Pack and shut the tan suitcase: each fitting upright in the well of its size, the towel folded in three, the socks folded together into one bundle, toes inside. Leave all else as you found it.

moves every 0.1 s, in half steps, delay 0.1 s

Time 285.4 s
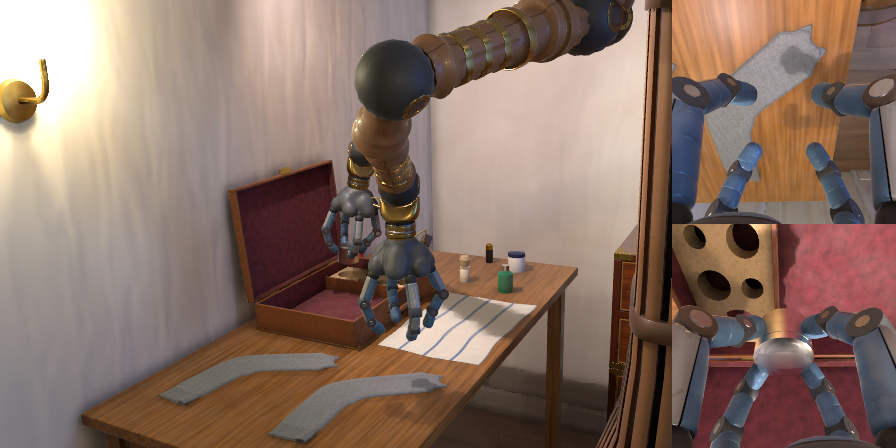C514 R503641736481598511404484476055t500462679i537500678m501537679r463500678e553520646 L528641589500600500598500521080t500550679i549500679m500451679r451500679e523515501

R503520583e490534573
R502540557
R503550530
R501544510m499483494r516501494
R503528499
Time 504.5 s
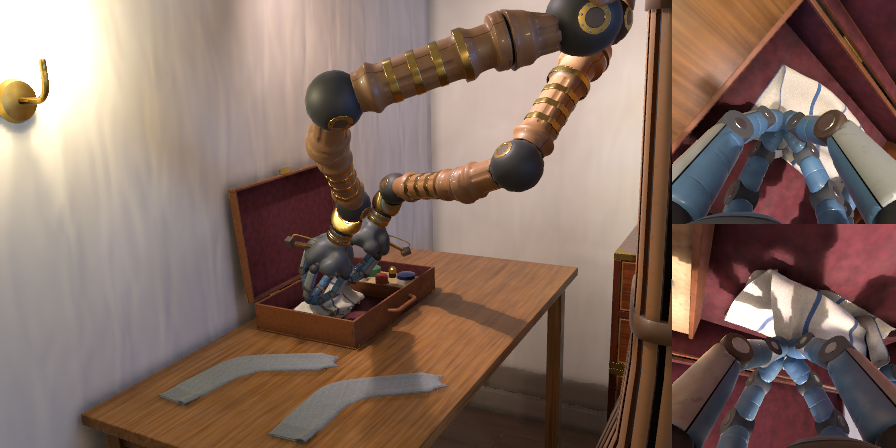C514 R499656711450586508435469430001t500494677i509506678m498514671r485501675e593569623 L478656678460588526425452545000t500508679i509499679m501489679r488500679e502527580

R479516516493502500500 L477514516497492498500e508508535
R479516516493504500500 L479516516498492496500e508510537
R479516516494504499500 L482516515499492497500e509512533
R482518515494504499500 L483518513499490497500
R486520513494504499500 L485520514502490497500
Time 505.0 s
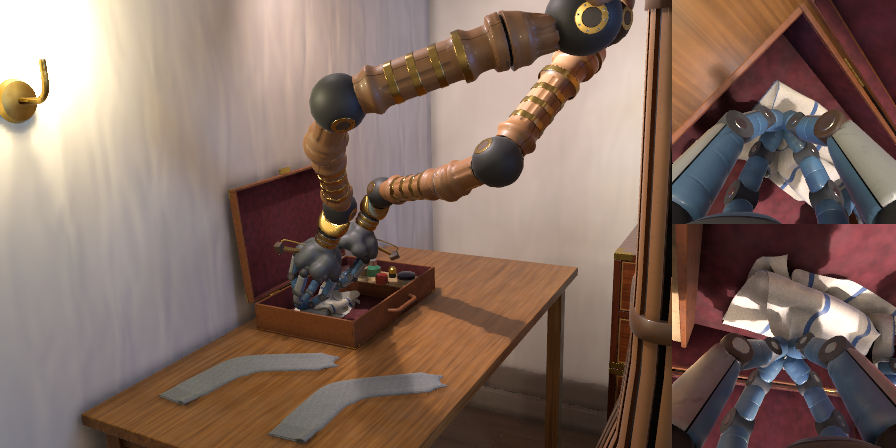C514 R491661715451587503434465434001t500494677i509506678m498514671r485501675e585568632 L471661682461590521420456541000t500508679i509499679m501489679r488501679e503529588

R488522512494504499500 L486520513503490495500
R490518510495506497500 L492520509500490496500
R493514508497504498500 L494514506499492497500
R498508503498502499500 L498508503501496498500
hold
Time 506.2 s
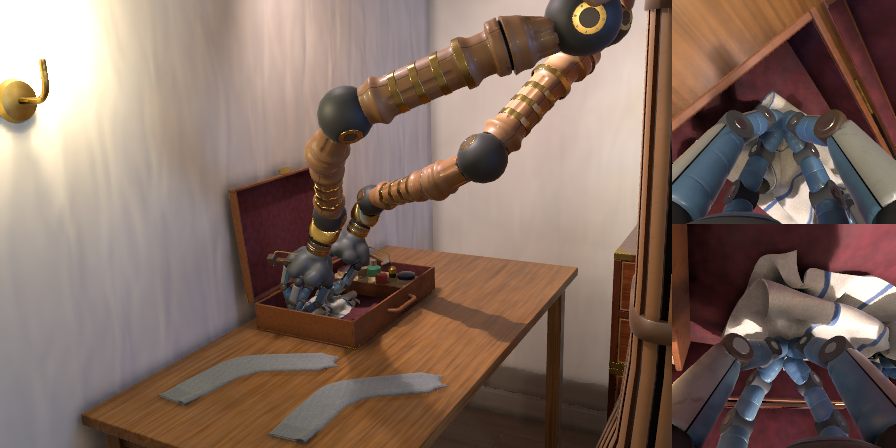C514 R487667718454589501430464439001t500494677i509506678m498514671r484501675e579567639 L467667685464591519415459533000t500508679i509499679m501489679r488501679e506535593

R502498501
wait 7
R502498501i466495474 L502498501500498500500
R501498505497504501500t500516488i472496479m502486492r523499485 L500496504503494499500t500479485i469501476m499531477r530499477
R501496510495506501500t500499496i493496492m502499500r507499495 L499496506503490499500t500496494i487501489m499513489r513499489
R500496512495506501500t500483501i518496501m502514506r489499502 L498496508503486499500t500509498i508501498m499494498r494499498
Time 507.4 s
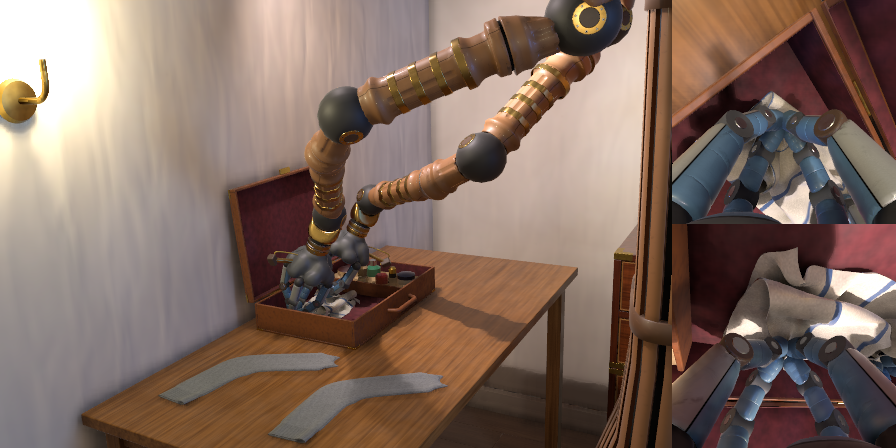C514 R487667719453589500429463441002t500493677i509506678m498514671r484501675e579567640 L467667686464591519413459529000t500508679i510499679m501489679r488501679e506536593

R498496511495506501500t500480502i523496502m502519508r484499504 L498496508503486499500t500513500i514501500m499488500r488499500
R500496512495506501500t500477503i524495503m501517507r482500505 L498496508502488501500t500513502m499486502r487499502
R501496510495504501500t500488501i512497501m500508502r491500502 L500496507502490501500t500508502m499491502r491500502
R500498507495504501500t500496500i503499500 L501496505503492499500m500497501r497500501
R501496505 L501496503501492498500r501500500
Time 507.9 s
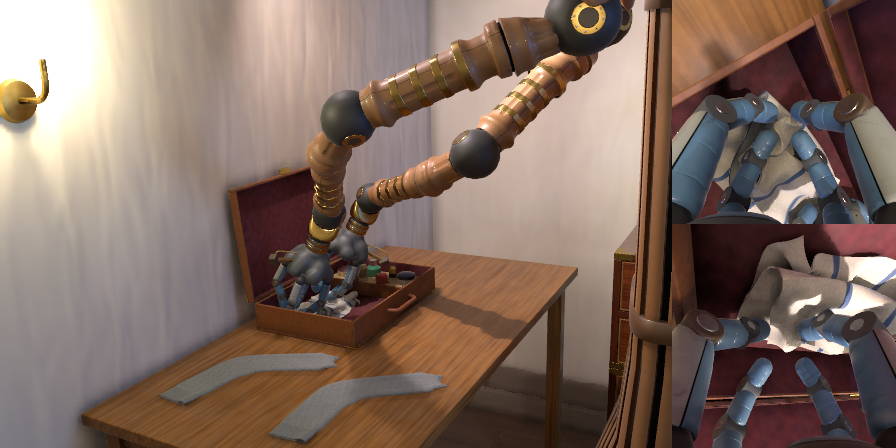C514 R486667721452588498426459446046t500467679i533500679m500532679r467500679e576565643 L465667688462591516410459518029t500524679i523500678m500476679r475500679e507537595

R505486503499504497500 L501488498502494497500
R510476499500506496500 L506474494505498496500r501500500
R512462495501506491500 L509460489507498492500
R515452495502508489500e489476482 L513452486507496488500e483470469
R517448494501510487500 L511448485506492485500
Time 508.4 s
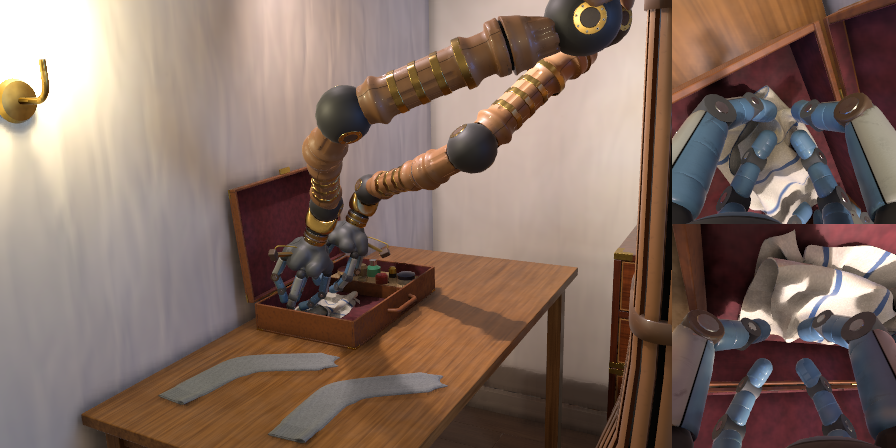C514 R488660722456590500422462451045t500468679i532500679m500532678r468500679e574562641 L467660687466592519408464512029t500524679i524500679m500476679r476500679e505535591

R521448496500512484500 L515450486504490481500
R524446495497514482500 L520446486500486479500
R527444493493514480500 L522444485499480478500
R528444496494516478500 L522446485497478477500
R530448497494516478500e477464503 L524448486495478476500
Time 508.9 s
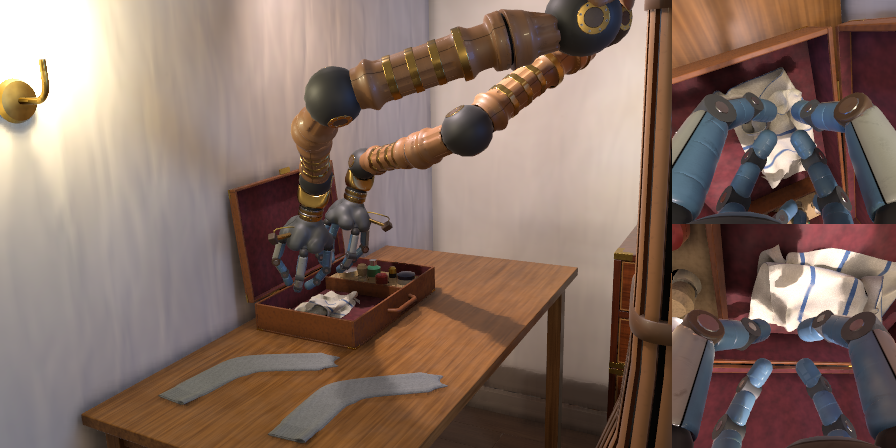C514 R495646720471596502411474462045t500468679i532500679m500532678r468500679e570551634 L471646682480597517402480498029t500524679i524500679m500476679r476500679e501526582

R531448495492516477500 L524448486494476478500
R530450497494514478500 L524450486491478479500
R523460497497512482500 L520460489492482482500
R517472498496508486500 L516472493495486488500
R510484499498504492500 L511484497497492494500
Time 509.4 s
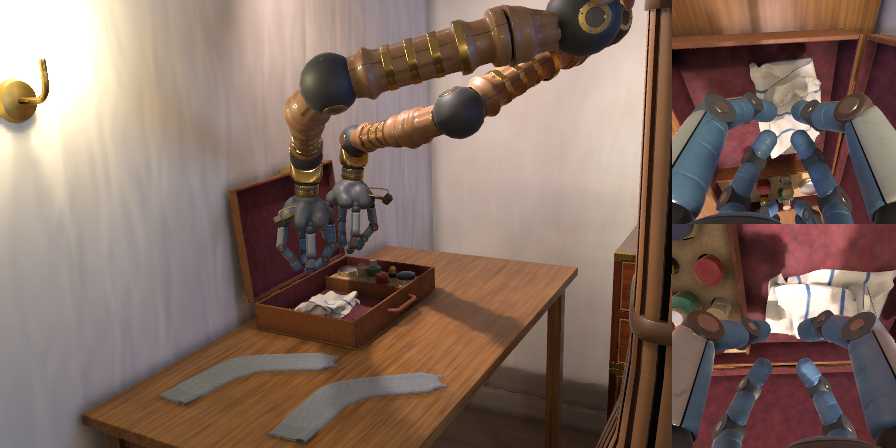C514 R502634718489599500404489476045t500468679i532500679m500533678r468500679e566541632 L477634678495599510402497479029t500524679i524500679m500476679r476500679e500520578

hold
hold
hold
R511494509499500497500 L506514506498500499500t500506500i506500500m500495500r494500500
R520488521500500496500 L508532514496500500500t500507500i507500500m500493500r493500500
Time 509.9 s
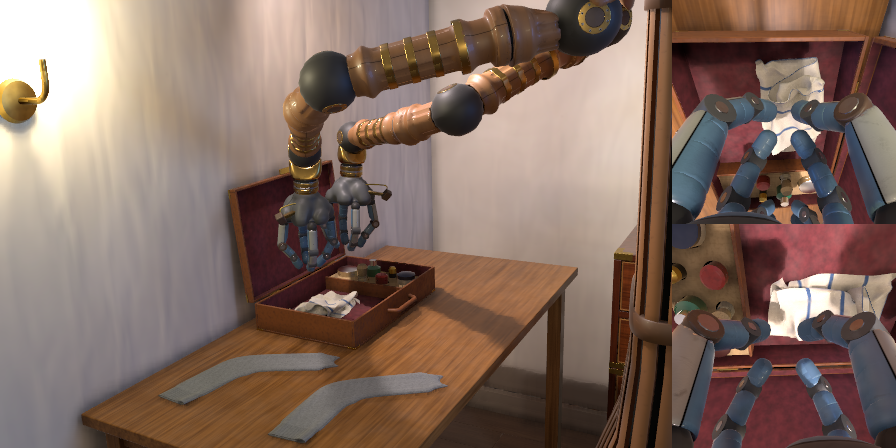C514 R503633718492600500403492477045t500468679i532500679m500533678r468500679e565540632 L478633678497600509403499477029t500524679i524500679m500476679r476500679e499519578

R529482533500500493500 L513552521494500499500m500494500
R535480539501500491500e487500527 L514566527492500498500
R532482532501500491500e490506524 L516572528492500498500
R524486523501500491500 L515570525494500499500
R514492513 L512560516496500500500
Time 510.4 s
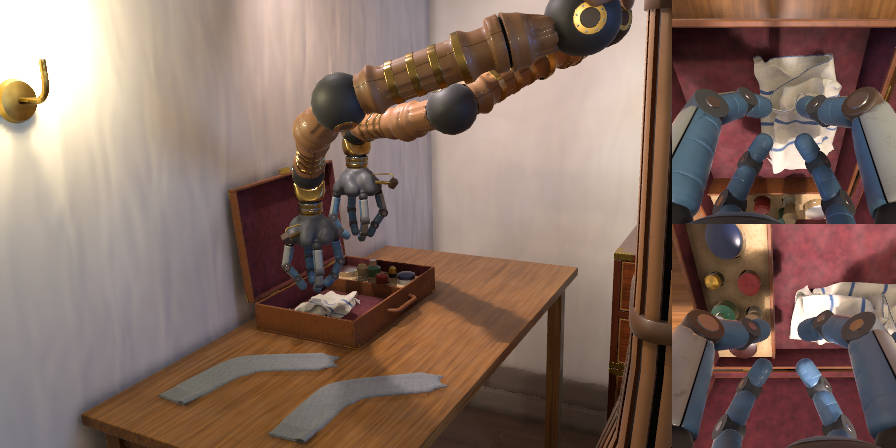C514 R511628727499600500403499477045t500468679i532500679m500533678r468500679e563539636 L481650684500600502403501477042t500531679i531500679m500469679r469500679e504529592

L508548509
R503498499 L504542505
L503540502
L503532502
L503522502
